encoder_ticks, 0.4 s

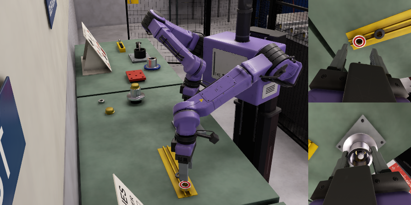R joints 126 19 66 122 87 84 -54, 345 -29 98, 6 -11 -99, -86 -51 1, 55. L joints 123 19 25 66 -14 -77 -18, 626 265 82, 0 0 -100, -81 -58 0, 58. Torso joints 716. Base. Camera 1215 911 766, -53 -73 -44, -80 60 -4
3478,2262,2799,3436,3042,3009,1437,55,3446,2268,2335,2805,1893,1175,1846,58,716,0,0,2048

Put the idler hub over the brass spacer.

3479,2263,2800,3437,3042,3010,1437,45,3448,2269,2335,2808,1892,1177,1847,58,717,0,0,2048
